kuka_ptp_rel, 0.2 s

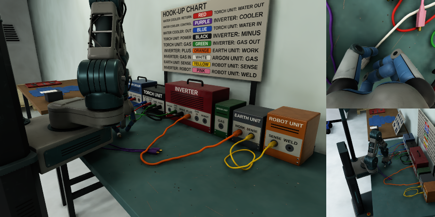R joints 82 -118 22 139 -5 8 71, 319 41 22, 12 18 -98, 83 -56 -1, 25, tips 0 -22 157, -12 0 129, 0 22 157, 23 0 97. Torso joints 594. Base. Camera -304 -678 391, 76 58 -28, 60 -80 -2

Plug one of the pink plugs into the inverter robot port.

PTP_REL {A1 1.10, A2 3.30, A3 0.10, A4 -0.17, A5 -0.85, A6 0.40, A7 -4.18}
GRIP(25.1)
